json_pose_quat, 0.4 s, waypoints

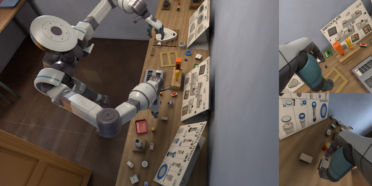R 701 -144 84, -1 0 -100, -8 -100 0, 23, tips 21 28 153, 22 87 154, 9 55 79. L 637 349 346, 0 0 -100, -99 14 0, 41, tips 21 -16 153, 21 -100 154, 9 -54 93. Base. Camera 845 -699 1335, -21 48 -85, 97 20 -13
{"right": {"position": [0.701, -0.144, 0.084], "rotation": [0.000, 0.999, -0.040, -0.003], "gripper": 0.023, "thumb": [0.021, 0.028, 0.153], "index": [0.022, 0.087, 0.154], "middle": [0.009, 0.055, 0.079]}, "left": {"position": [0.637, 0.349, 0.346], "rotation": [0.001, 0.655, -0.755, 0.001], "gripper": 0.041, "thumb": [0.021, -0.016, 0.153], "index": [0.021, -0.100, 0.154], "middle": [0.009, -0.054, 0.093]}, "base": [0.000, 0.000, 0.000]}

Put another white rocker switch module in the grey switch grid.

{"right": {"position": [0.694, -0.071, 0.130], "rotation": [-0.001, 0.996, 0.086, -0.001], "gripper": 0.007, "thumb": [0.023, 0.051, 0.148], "index": [0.025, 0.066, 0.149]}, "left": {"index": [0.022, -0.101, 0.154]}}
